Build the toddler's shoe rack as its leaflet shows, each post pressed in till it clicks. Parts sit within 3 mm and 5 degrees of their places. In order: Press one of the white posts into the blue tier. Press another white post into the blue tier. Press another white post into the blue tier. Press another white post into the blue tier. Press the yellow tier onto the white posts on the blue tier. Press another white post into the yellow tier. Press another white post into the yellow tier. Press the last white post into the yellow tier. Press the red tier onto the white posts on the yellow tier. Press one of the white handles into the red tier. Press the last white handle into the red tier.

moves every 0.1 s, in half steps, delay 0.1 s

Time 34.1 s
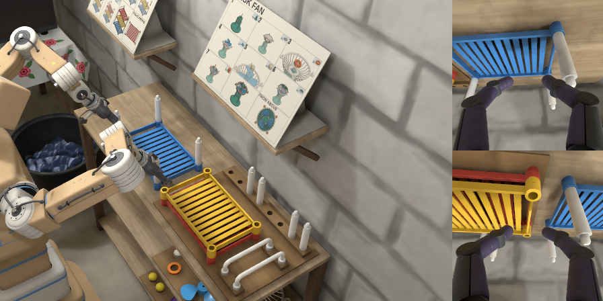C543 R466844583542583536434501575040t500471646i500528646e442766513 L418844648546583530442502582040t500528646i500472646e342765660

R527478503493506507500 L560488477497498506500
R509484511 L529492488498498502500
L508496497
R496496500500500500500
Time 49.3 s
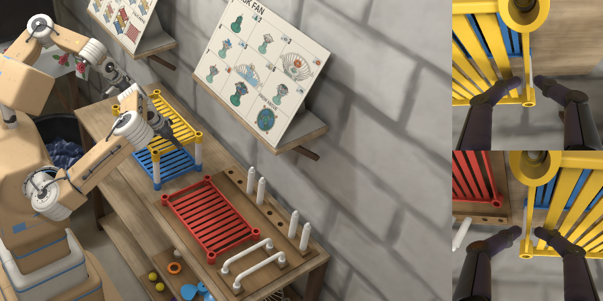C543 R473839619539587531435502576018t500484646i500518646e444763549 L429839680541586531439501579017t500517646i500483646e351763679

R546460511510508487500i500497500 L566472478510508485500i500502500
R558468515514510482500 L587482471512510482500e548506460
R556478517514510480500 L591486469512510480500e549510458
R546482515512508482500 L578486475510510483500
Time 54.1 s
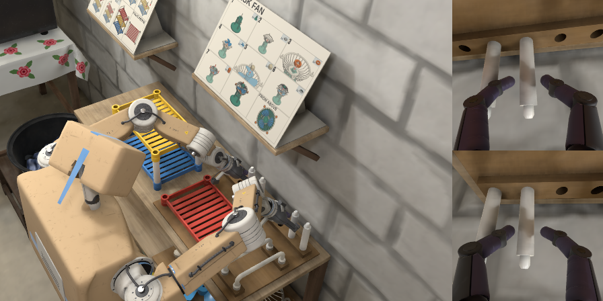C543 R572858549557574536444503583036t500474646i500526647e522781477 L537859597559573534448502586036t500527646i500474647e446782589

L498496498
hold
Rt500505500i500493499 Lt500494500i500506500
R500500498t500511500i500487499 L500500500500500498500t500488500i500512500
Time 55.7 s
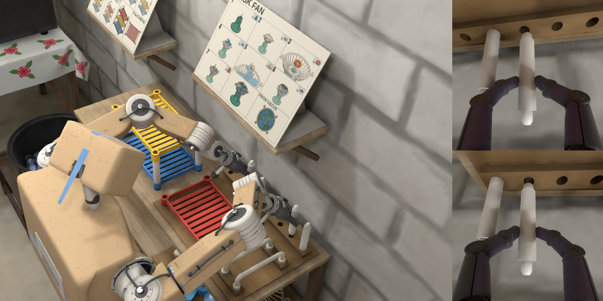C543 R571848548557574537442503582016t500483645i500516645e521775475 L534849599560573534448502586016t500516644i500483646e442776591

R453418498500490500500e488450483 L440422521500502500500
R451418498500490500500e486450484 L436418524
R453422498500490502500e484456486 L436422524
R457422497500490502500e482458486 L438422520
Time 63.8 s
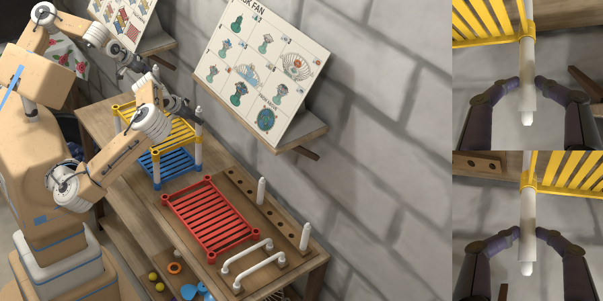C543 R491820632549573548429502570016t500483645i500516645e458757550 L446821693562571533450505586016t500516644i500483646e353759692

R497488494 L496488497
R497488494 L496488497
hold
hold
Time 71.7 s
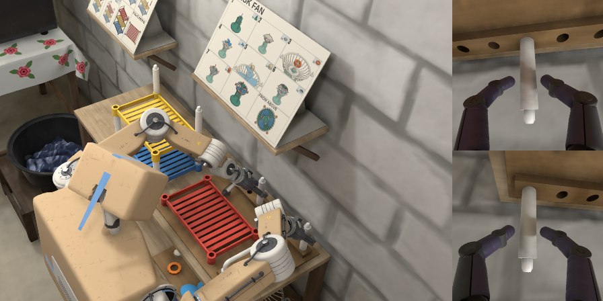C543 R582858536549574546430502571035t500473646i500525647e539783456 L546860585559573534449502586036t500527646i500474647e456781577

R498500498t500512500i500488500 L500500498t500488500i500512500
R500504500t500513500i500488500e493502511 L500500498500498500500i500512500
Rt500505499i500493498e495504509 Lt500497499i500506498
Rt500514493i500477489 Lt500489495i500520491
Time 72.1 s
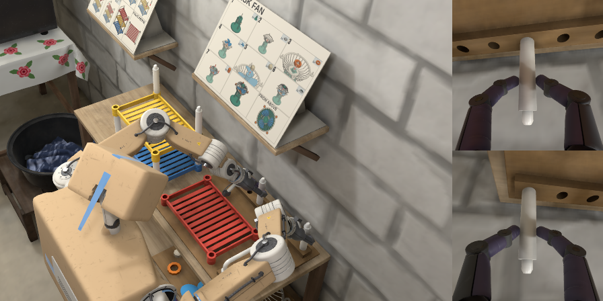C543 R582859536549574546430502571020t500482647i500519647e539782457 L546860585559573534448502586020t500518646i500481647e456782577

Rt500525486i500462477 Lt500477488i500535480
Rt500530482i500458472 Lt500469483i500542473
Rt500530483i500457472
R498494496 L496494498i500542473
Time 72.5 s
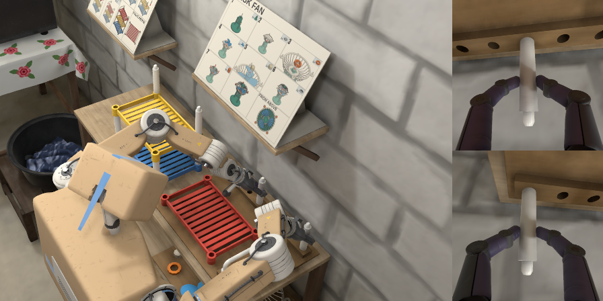C543 R582859537549574546430502571016t500484645i500517646e539783457 L546860585559573534448502585017t500517645i500484646e456782577

R498478496i500456472 L496478498
R496460497 L494456497
R483444492 L479436496e480460504
R470436487 L462428499e467450512
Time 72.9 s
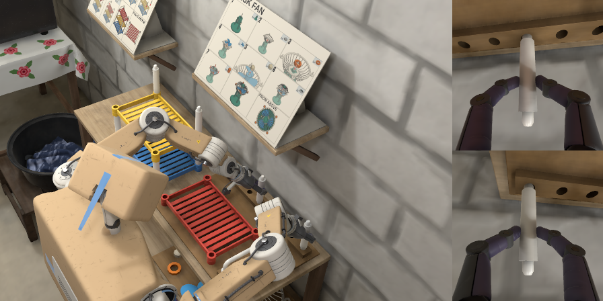C543 R582855536549574546430502571016t500484645i500517646e539780456 L546856585559573534448502585016t500517645i500484646e455779577

R458428483 L443424499e454446520
R449424480498498500500 L434422500e444446523
R447420478 L428420501500502502500
R449422478 L430422502
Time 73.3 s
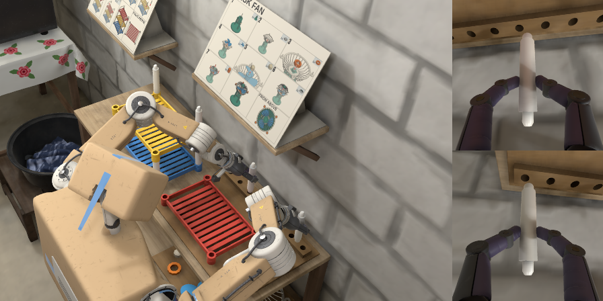C543 R574840533549574546429503571016t500484645i500517646e537770452 L535840585560573534448502585016t500517645i500484646e445767581

R449420476e478448483 L430420502
R449422476e474448483 L432422500
R449424476e474452483 L431424498
R451428478e474458485 L433428496
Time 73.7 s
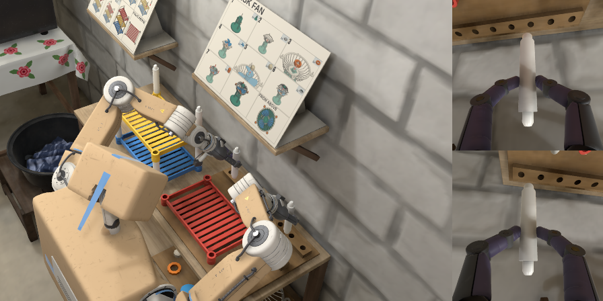C543 R563824529549574546429503571016t500484645i500517646e533758448 L520824585560573534449502586016t500517645i500484646e430757585

R462440482498498502500e476466487 L447438496498502502500
R470452487e477470491 L462452499
R483474492e483482496 L482474498
R494492497500500500500
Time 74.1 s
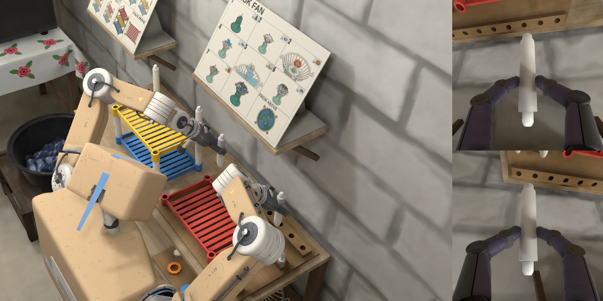C543 R555811525548574547429503570016t500484645i500517646e527750444 L509812585560573533450502586016t500517645i500484646e418752586

L500496498
hold
hold
hold
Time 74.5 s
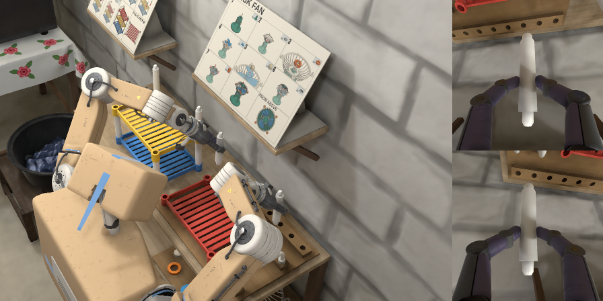C543 R554811525548574546429503570016t500484645i500517646e526749444 L508811586559574533450502586016t500517645i500484646e417752585

R499496494 L500496496
hold
hold
hold
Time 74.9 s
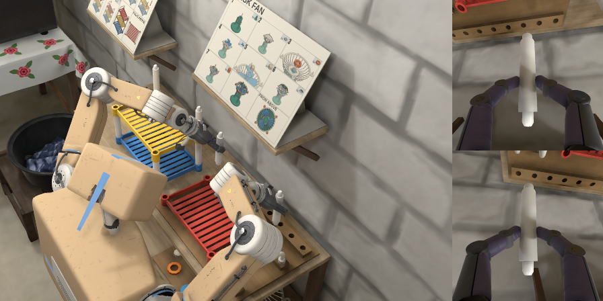C543 R554811525548574546428503570016t500484645i500517646e527749444 L508811585559574533450502586016t500517645i500484646e417752585

hold
B499503500
B497509500
B495516499
B493523499
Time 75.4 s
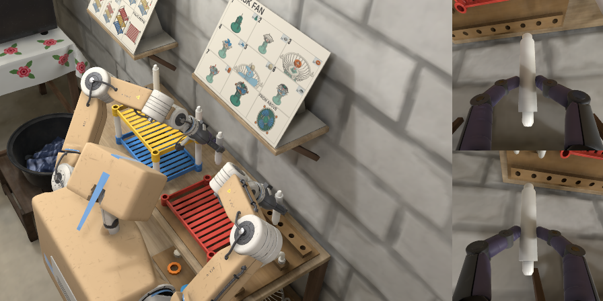C543 R553811525548574547429502570016t500484645i500517646e525749445 L507811586559574533450502586016t500517645i500484646e416751586

R496496500 B491529500
L496498500 B489535500
B487541499
B485546499
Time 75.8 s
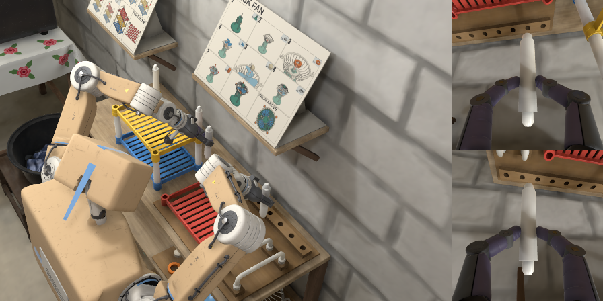C543 R543811533548574546429502570016t500484645i500517646e515749452 L497810594559574533450502586016t500517645i500484646e406751594

B484550499
B483554499
B482557499
B481560499
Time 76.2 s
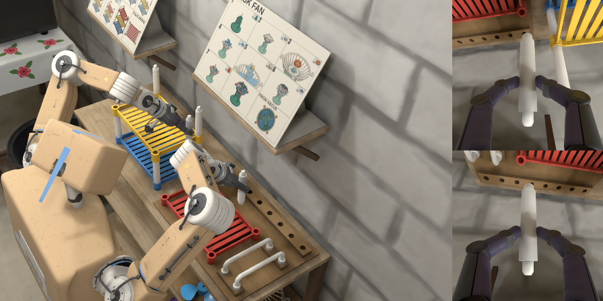C543 R525811547548574546429503570016t500484645i500517646e497749466 L480810607559574532450502587016t500517645i500484646e389751608

B481561499
B480562499
B480563498
B480562498
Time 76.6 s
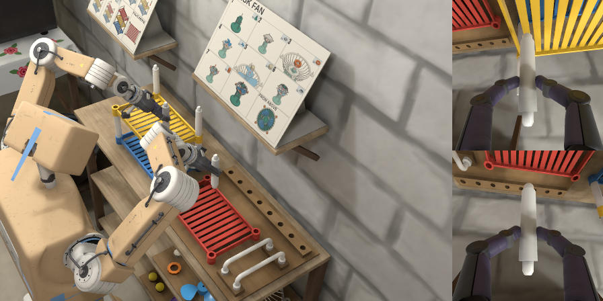C543 R504811563548574546429503570016t500484645i500517646e476749482 L459811624560574532450502587016t500517645i500484646e368751625

B481561499
B482558499
Rt500529484i500456470 B483555499
B483552499
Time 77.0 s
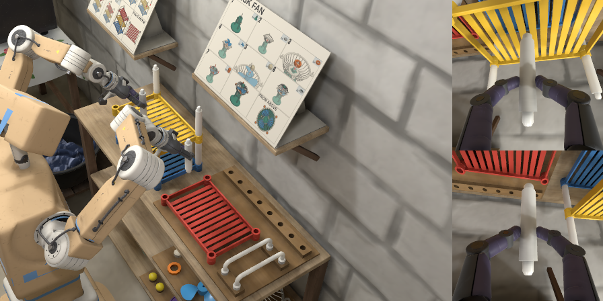C543 R483811580549574546429503571016t500484645i500517646e454749499 L438811641560574532451502587016t500517645i500484646e347751642

B485547499
B487541499
L501496494502500500500 B488536499
B490530500
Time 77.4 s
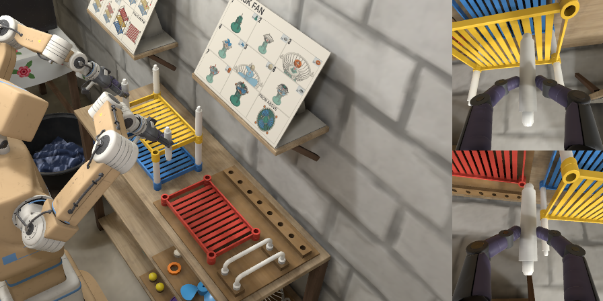C543 R466810593549574546430503571016t500484645i500517646e438749512 L421811654560574532451502587016t500517645i500484646e331751655

B492525500
B495518500
L500498498 B497511500
hold
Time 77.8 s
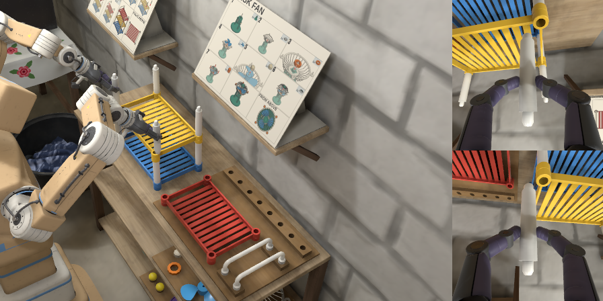C543 R457810600549574546430503571016t500484645i500517646e429749519 L412810661560573532451502587016t500517645i500484646e322751662

hold
R498498498 L498498498
R491500511502498500500 L490504513500498498500
R486506522504496500500 L481512524498496496500
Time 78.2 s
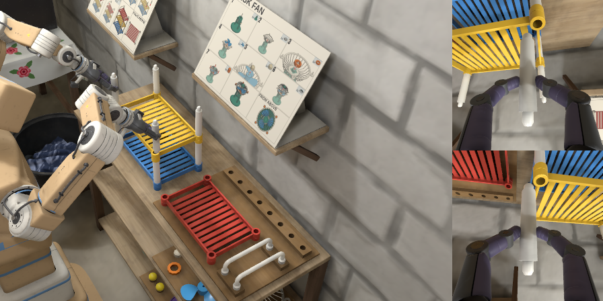C543 R457811601549574546430502571016t500484645i500517646e428749520 L412811662560573532451502587016t500517645i500484646e321751663

R488516520 L484520520
R493522511 L495522509498498498500
R498516502 L500514500
L500504496
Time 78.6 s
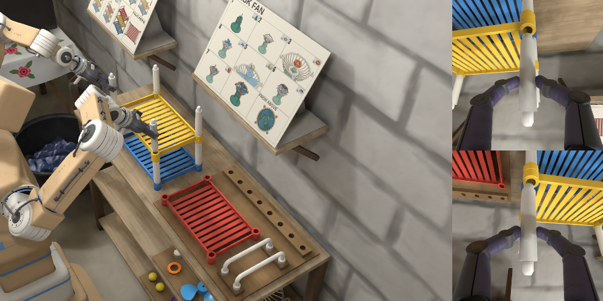C543 R455814605548574548429502570016t500484645i500517646e428751523 L410815666561573532449504586016t500517645i500484646e318755667

L498498496
hold
hold
hold
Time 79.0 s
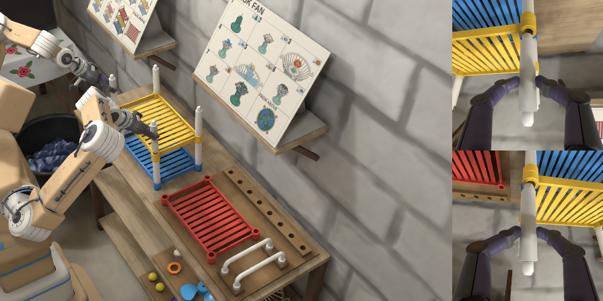C543 R455815605548574548428501570016t500484645i500517646e428751524 L410816666561573532449504586016t500517645i500484646e318756667

hold
R498498498 L500498498
hold
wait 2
R500500496 L496500497
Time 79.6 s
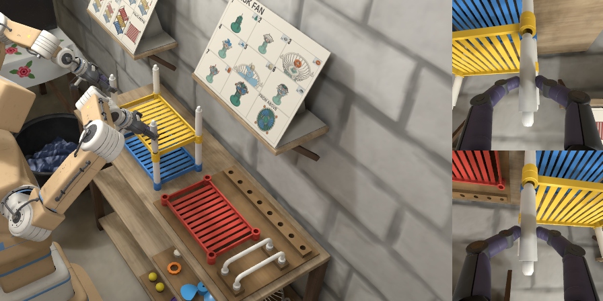C543 R455815605548574548428501570016t500484645i500517646e428751524 L410816667561573532449504586016t500517645i500484646e318756668

R498502498502498500500 L496504497502500500500
R498506498 L496506498
R500508496 L498506498
R500510496 L498508496
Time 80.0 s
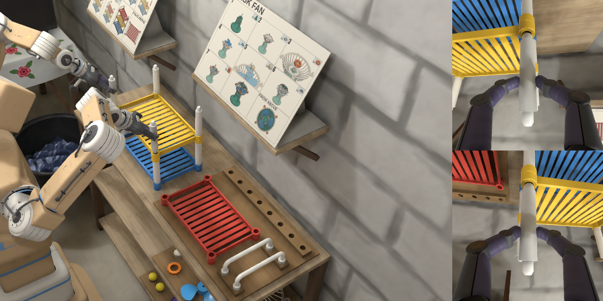C543 R454816606548573549428501569016t500484645i500517646e429752524 L409817667561572533449504586016t500517645i500484646e318756668

R498508498 L498508496
R498504498 L498504496
hold
hold
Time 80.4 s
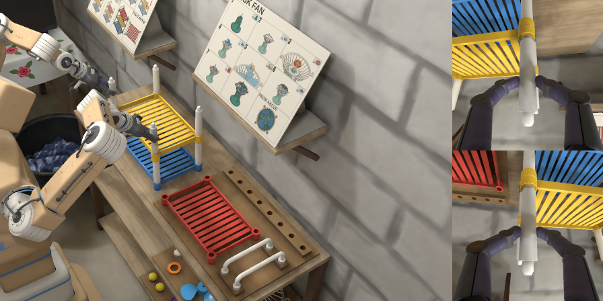C543 R454818606548573549428501569016t500484645i500517646e429753524 L409819667561572533449504586016t500517645i500484646e318757669

hold
R500502496498500502500 L500504498500500502500
R500508496 L502510500499500506500
R500514498 L502514500
R500514498 L498514496
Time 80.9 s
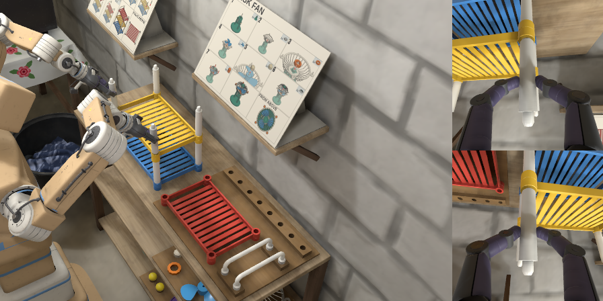C543 R454819606547574548428501569016t500484645i500517646e430753524 L409821667559574532449503586016t500517645i500484646e319758668

R498512496 L496510497
R498510496
R500504496 L498504498
R500498496 L498500498
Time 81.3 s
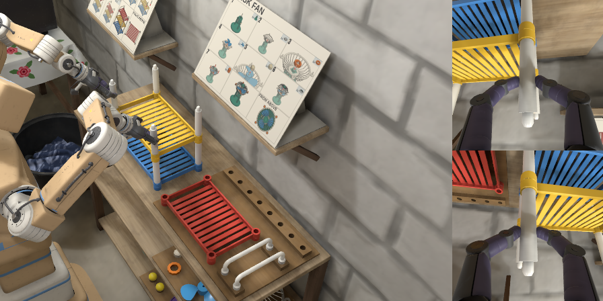C543 R454820606548573549428501569016t500484645i500517646e430754525 L409822667560574532449503586016t500516644i500484646e320758669

R500494496 L498494498
R500490496 L496490498
hold
L496492497
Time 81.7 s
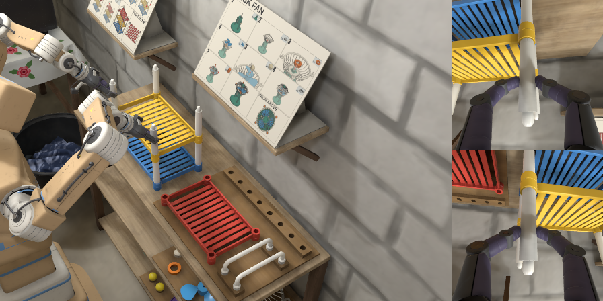C543 R455820606547574548428501569016t500484645i500517646e430754525 L409821667559574532449503586016t500516644i500484646e320758669

R499494494
hold
hold
R500500496t500522490i500464480 L498500498t500478489i500534481
R500506496t500508497i500486495 L498504498t500492497i500513495
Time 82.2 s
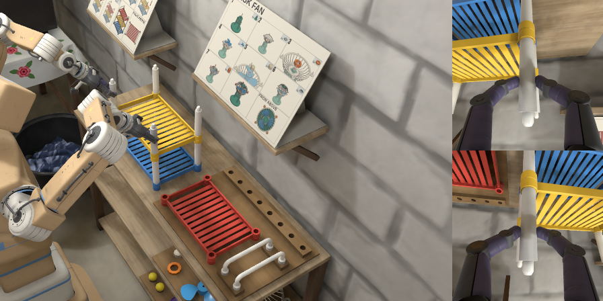C543 R454819606547574548428501569016t500484645i500517646e430753525 L409821667559574532449503586016t500516644i500484646e320758669

Rt500499500i500501500 Lt500501500i500499500
Rt500497500i500503500 Lt500503500i500497500
R500498496t500495500i500504500 L498496496t500505500i500496500
R498492496t500489500i500509500 L495490495t500511501i500491500
